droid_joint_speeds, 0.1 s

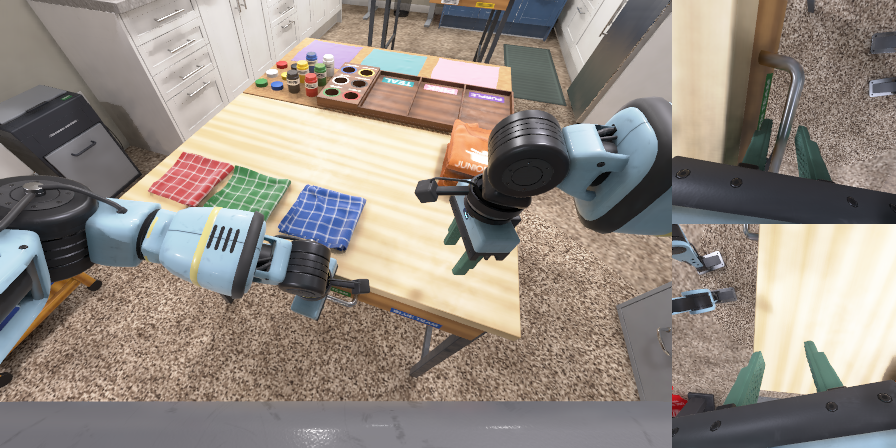R joints 119 49 -94 120 87 -86 -19, 437 -204 874, 0 0 -100, 100 0 0, 48. L joints 106 19 -111 107 57 -67 -12, 431 30 704, 20 -7 -98, -92 34 -21, 28. Torso joints 376. Base. Head 0 53. Camera 200 0 1270, 61 0 -80, 0 -100 0

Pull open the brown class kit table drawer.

[0.00, 0.00, 0.00, 0.00, 0.00, 0.00, 0.00, 0.56, -0.01, -0.01, 0.00, -0.02, 0.01, 0.00, -0.01, 0.81, 0.000, 0.000, 0.000, 0.00, 0.00, 0.00]
